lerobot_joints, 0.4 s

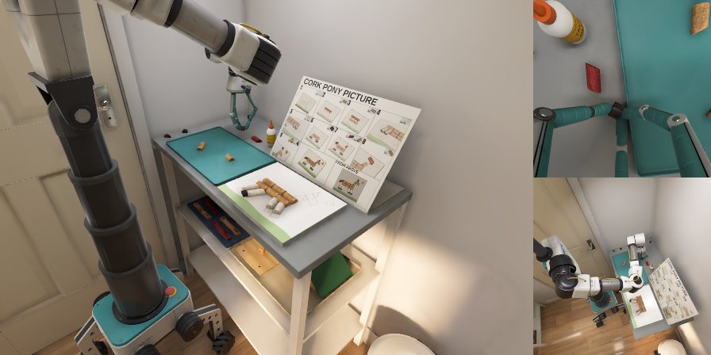R joints 57 16 -82 88 58 -86 -64, 554 25 54, 1 1 -100, -70 72 0, 9, tips 0 -23 199, 5 1 200, -4 2 200. Torso joints 544. Base. Camera -180 -805 532, 61 57 -55, 68 -73 0
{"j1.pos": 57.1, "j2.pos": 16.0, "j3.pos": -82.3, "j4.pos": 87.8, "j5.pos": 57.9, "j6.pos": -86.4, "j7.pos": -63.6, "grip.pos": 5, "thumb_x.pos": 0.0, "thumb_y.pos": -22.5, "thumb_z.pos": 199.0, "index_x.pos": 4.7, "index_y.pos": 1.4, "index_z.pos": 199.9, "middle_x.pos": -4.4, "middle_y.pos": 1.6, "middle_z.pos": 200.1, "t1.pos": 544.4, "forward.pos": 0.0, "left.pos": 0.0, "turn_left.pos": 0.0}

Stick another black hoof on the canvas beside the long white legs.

{"j1.pos": 46.0, "j2.pos": 27.8, "j3.pos": -72.4, "j4.pos": 108.5, "j5.pos": 51.6, "j6.pos": -96.4, "j7.pos": -11.1, "grip.pos": 0, "thumb_x.pos": 0.0, "thumb_y.pos": -20.5, "thumb_z.pos": 199.0, "index_x.pos": -1.4, "index_y.pos": -0.8, "index_z.pos": 197.6, "middle_x.pos": 1.6, "middle_y.pos": -1.4, "middle_z.pos": 197.2, "t1.pos": 544.4, "forward.pos": -0.1, "left.pos": 0.2, "turn_left.pos": 0.0}
